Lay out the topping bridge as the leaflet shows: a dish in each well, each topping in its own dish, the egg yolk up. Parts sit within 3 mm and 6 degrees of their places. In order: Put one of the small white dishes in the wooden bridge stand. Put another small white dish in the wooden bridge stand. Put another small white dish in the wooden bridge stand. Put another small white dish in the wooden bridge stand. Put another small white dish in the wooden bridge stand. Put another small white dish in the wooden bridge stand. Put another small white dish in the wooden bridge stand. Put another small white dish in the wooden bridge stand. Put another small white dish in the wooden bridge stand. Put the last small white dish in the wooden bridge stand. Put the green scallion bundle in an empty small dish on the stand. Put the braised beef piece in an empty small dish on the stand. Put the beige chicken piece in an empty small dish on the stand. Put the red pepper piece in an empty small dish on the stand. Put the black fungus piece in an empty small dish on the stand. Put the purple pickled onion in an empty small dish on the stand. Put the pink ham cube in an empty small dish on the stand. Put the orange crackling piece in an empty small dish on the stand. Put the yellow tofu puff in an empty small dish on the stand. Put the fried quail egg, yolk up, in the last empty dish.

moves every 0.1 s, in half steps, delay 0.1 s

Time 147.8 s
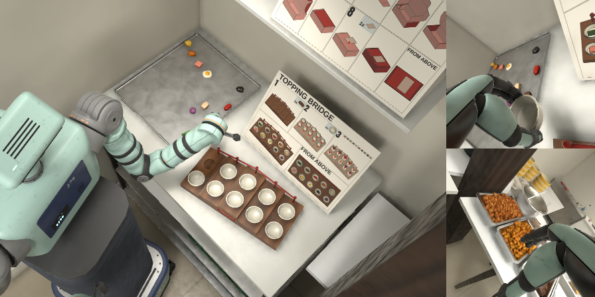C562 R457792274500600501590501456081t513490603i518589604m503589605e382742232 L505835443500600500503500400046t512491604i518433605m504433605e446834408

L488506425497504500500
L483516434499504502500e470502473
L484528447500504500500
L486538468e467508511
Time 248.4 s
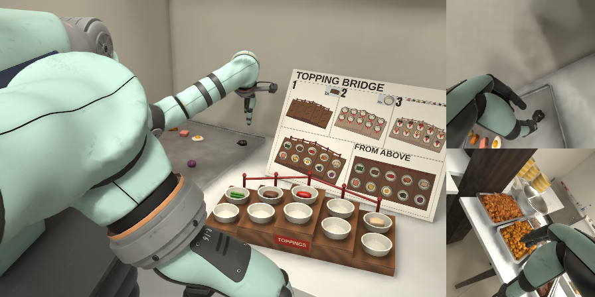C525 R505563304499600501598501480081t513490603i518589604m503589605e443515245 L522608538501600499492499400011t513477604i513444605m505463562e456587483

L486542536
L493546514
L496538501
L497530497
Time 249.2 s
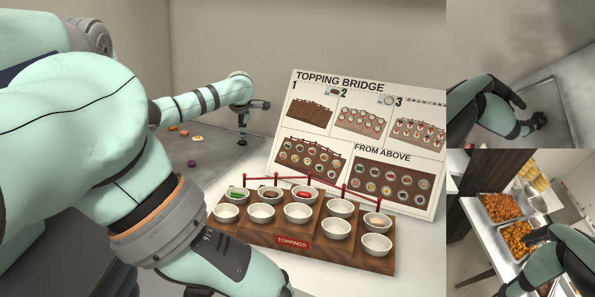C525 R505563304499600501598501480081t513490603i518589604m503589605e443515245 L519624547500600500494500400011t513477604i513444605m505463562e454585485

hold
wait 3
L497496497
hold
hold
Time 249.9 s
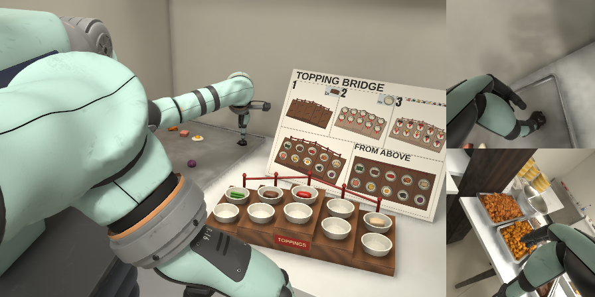C525 R505563304499600501598501480081t513490603i518589604m503589605e443515245 L519624547500600500494500400011t513477604i513444605m505463562e454585485

hold
L499502498t500506500i500494500
L499510498
L497514500
L497516500
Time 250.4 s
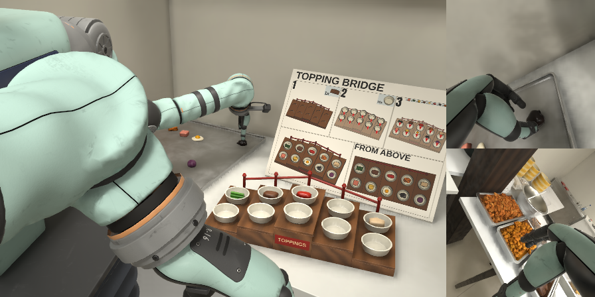C525 R505563304499600501598501480081t513490603i518589604m503589605e443515245 L519625547500600500494500400017t513481605i513440605m505463562e454586485

L497514497
L497510497
L497504500
L497500500
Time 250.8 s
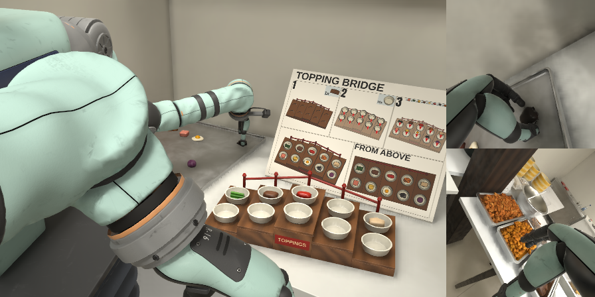C525 R505563304499600501598501480081t513490603i518589604m503589605e443515245 L519629547500600500494500400020t513483604i513438605m505463562e454586484

hold
L499498498
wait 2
Lt500497500i500502500
Lt500494500i500504500
Li500504500
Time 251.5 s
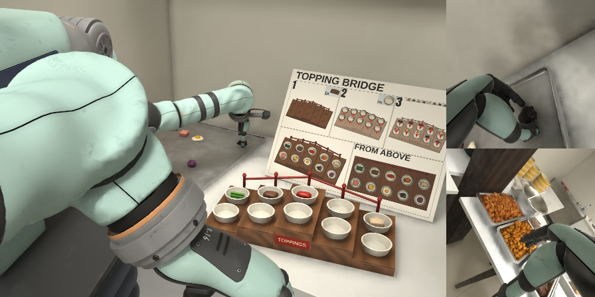C525 R505563304499600501598501480081t513490603i518589604m503589605e443515245 L519630547500600500494500400019t513483604i513438605m505463562e454586484

Lt500495500i500504500
Lt500496500i500504500
Lt500496500i500505500
Lt500498499i500502499
Lm500500498
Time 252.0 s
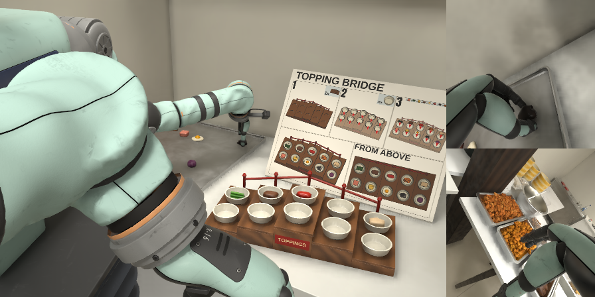C525 R505563304499600501598501480081t513490603i518589604m503589605e443515245 L519630547500600500494500400011t513477605i513443606m505463562e454586484

hold
Li500502500m500500498
hold
hold
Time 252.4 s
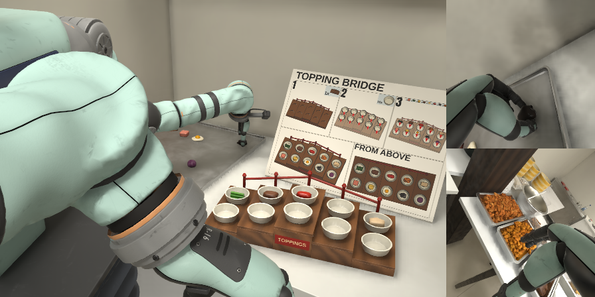C525 R505563304499600501598501480081t513490603i518589604m503589605e443515245 L519630547500600500494500400012t513477604i513442605m505463560e454586484

hold
L497492500
L497488500
L499484498
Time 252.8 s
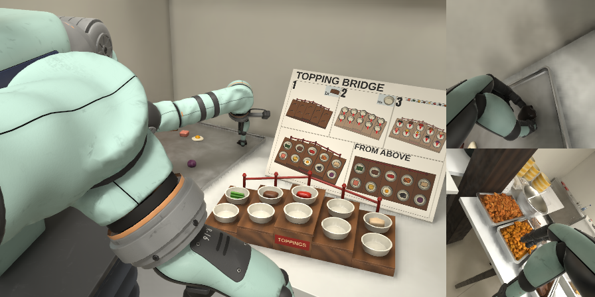C525 R505563304499600501598501480081t513490603i518589604m503589605e443515245 L519629547500600500494500400012t513477604i513442605m505463560e454586484

L499482498
L499486498
L497492500
hold
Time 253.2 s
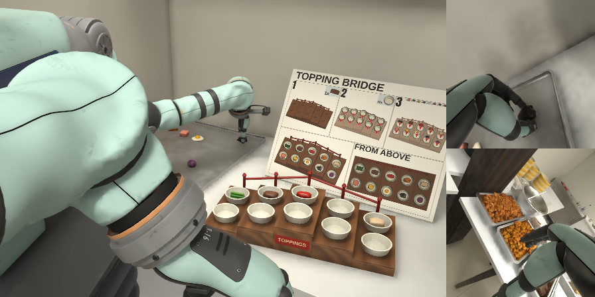C525 R505563304499600501598501480081t513490603i518589604m503589605e443515245 L519627547500600500494500400012t513477604i513442605m505463560e454586485

hold
L499490498
L499482498e498496507
L497474500
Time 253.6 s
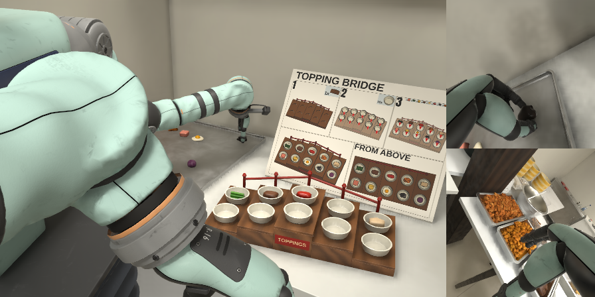C525 R505563304499600501598501480081t513490603i518589604m503589605e443515245 L519626547500600500494500400012t513477604i513442605m505463560e454586485

L497466500
L499456496
L501450489
L508448472500502500500
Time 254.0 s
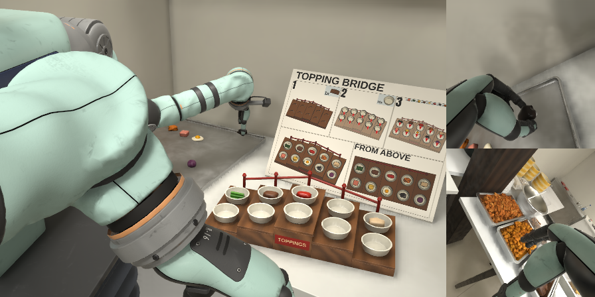C525 R505563304499600501598501480081t513490603i518589604m503589605e443515245 L519619547500600500494500400012t513477604i513443605m505463560e454585486

L517448455
L522450439500504500500
L523456428e525518471
L523462422498504501500
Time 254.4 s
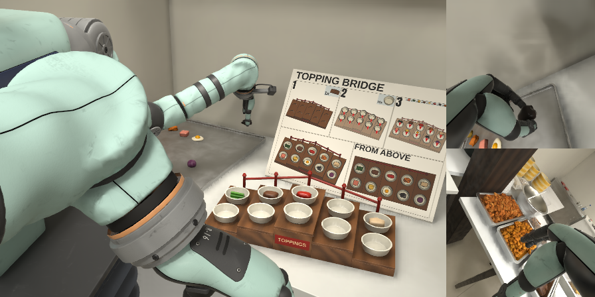C525 R505563304499600501598501480081t513490603i518589604m503589605e443515245 L523609538501600500492500400012t513477604i513443605m505463560e457587482

L522468418498506501500
L521472417
L521476417500504500500
L523482415500506500500e530518449
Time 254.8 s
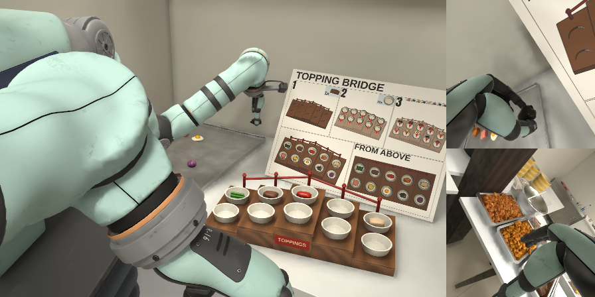C525 R505563304499600501598501480081t513490603i518589604m503589605e443515245 L528602520501600500489500401011t513477604i513443605m505463560e464593473

L521486414498506501500
L521490414498506501500
L523496413498506501500
L524498414498508501500e523510447
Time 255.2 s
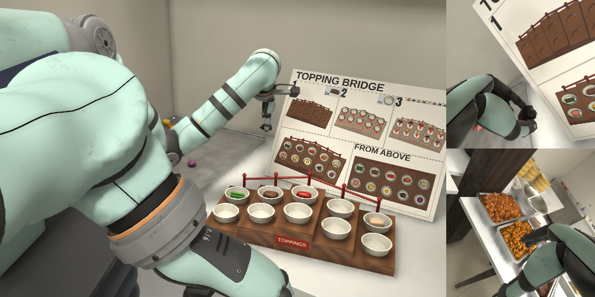C525 R505563304499600501598501480081t513490603i518589604m503589605e443515245 L533599502501600500485500401011t513477604i513443605m505463560e470597460

L525496416500508500500
L524496417500506500500
L524498417498506501500
L527498417500508500500e518500453
